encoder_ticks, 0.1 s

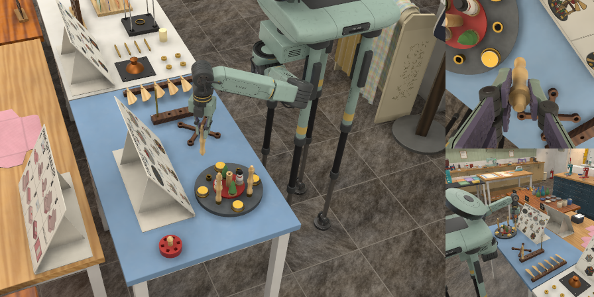R joints -86 111 69 93 67 109 116, 615 274 196, 0 -1 -100, 76 -65 0, 18. Torso joints 617. Base. Camera 1093 1553 1430, -29 -66 -70, -92 38 2
1070,3306,2830,3105,2808,3286,3368,18,617,0,0,2048

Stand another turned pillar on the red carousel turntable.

1072,3305,2854,3041,2834,3290,3373,0,617,0,0,2048
